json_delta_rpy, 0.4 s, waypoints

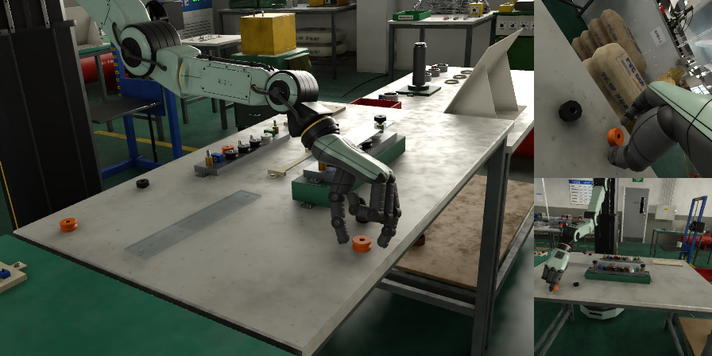R 868 22 24, 16 -31 -94, 96 26 7, 28, tips 19 24 149, 20 88 150, 8 52 89, -13 48 79. Base. Camera 1269 -639 435, -63 69 -37, 76 65 -6

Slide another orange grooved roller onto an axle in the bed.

{"arm": {"position": {"x": -0.9, "y": -0.1, "z": -4.6}, "rotation": {"roll": 0.0, "pitch": -0.1, "yaw": 0.0}, "thumb": {"thumb_x": -0.2, "thumb_y": -0.1, "thumb_z": 0.0}, "index": {"index_x": -0.1, "index_y": 0.0, "index_z": 0.0}, "middle": {"middle_x": -0.1, "middle_y": 0.1, "middle_z": -0.3}, "ring": {"ring_x": 0.0, "ring_y": 0.2, "ring_z": -0.4}}, "base": {"forward": 0.1, "left": 0.0, "turn_left": 0.0}}
